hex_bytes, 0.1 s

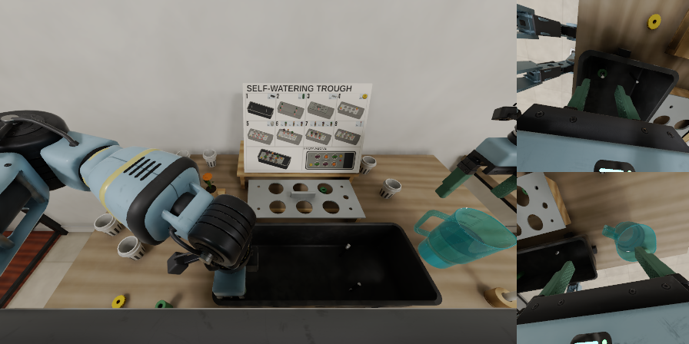R 448 309 245, 0 100 0, 100 0 0, 110. L -45 442 122, 0 100 0, 0 0 100, 46. Base. Head 0 46. Camera 1409, 0 72 70, 100 0 0

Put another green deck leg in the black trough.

80080080080080080000085385574F7F97F886C98B800800800800800
